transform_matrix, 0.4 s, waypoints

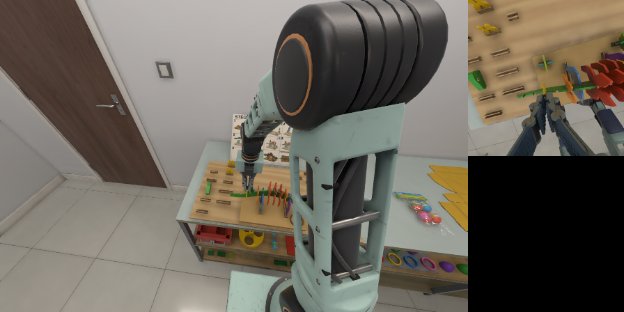R 413 136 178, 0 0 -100, -2 -100 0, 3. Base. Camera 2 145 736, 73 9 -68, 12 -99 0
matrix: 1.000 -0.019 0.000 0.413 -0.019 -1.000 -0.004 0.136 0.000 0.004 -1.000 0.178; gripper: 0.003
base: 0.000 0.000 0.000

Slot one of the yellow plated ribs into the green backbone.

matrix: 1.000 -0.019 0.001 0.413 -0.019 -1.000 -0.004 0.136 0.001 0.004 -1.000 0.167; gripper: 0.000
